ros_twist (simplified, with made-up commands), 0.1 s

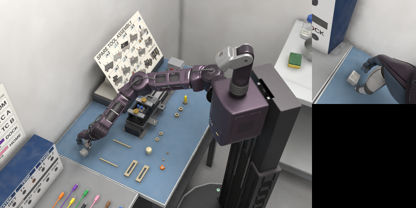R 633 -275 899, 10 8 -99, 56 -83 -1, 39, tips 12 13 104, 20 65 105, 6 65 105, -8 34 56, -18 33 50. Base. Camera 598 827 2391, -18 -63 -75, -96 29 -2

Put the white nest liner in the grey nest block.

twist: {linear: {x: 0.030, y: 0.016, z: -0.011}, angular: {x: 0.00, y: 0.00, z: 0.00}}
gripper: {position: 0.040}
thumb: {thumb_x: 0.000, thumb_y: 0.000, thumb_z: 0.000}
index: {index_x: 0.000, index_y: 0.000, index_z: 0.000}
middle: {middle_x: 0.000, middle_y: 0.000, middle_z: 0.000}
ring: {ring_x: 0.000, ring_y: 0.000, ring_z: 0.000}
little: {little_x: 0.000, little_y: 0.000, little_z: 0.000}
cmd_vel: {linear: {x: 0.000, y: 0.000}, angular: {z: 0.00}}
